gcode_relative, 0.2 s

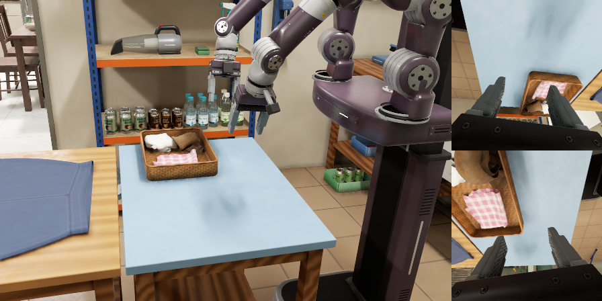R 423 -217 1004, 10 34 -94, -99 0 -11, 69. L 427 45 1002, 10 -34 -94, 99 0 10, 69. Base. Camera 756 1064 1398, -24 -89 -40, -97 25 3

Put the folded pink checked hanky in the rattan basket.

M2
